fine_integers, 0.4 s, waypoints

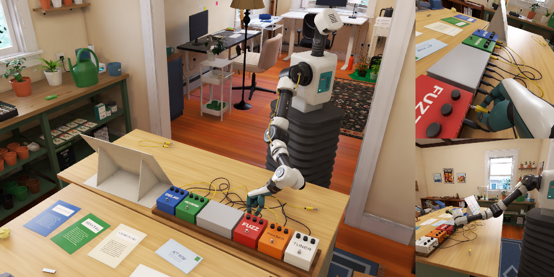R 380 -660 47, 23 -30 -92, -88 -46 -7, 0, tips 14 36 124, 16 58 126, 7 45 63, -10 42 56, -22 41 51. Base. Camera 1299 -1405 1051, -76 43 -48, 49 87 0
37975,-66033,4696,25145,-15506,5489,47,1441,3578,12426,1578,5763,12576,673,4487,6319,-977,4208,5608,-2171,4148,5092,0,0,0

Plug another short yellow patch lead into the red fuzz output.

38476,-67005,4750,24989,-15639,5534,0,1915,6877,10797,2268,2520,10799,670,4490,6312,-982,4260,5557,-2130,4143,5090,48,13,3
